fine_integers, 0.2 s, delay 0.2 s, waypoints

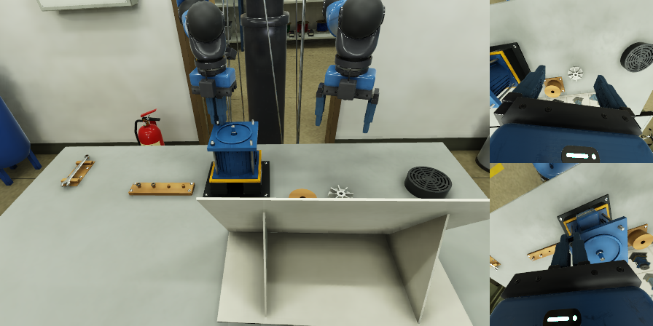R 415 -122 164, 0 0 -100, 23 97 0, 11. L 459 171 169, 0 0 -100, 34 94 0, 94. Camera 1042 -4 525, -78 -7 -63, -5 100 -6
41456,-12152,16407,-3574,-31174,-44,1103,45944,17125,16907,-5383,-30949,19,9400

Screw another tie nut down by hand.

41571,-12104,16413,-9287,-29971,-40,893,45888,17107,16886,-5334,-30974,32,9400
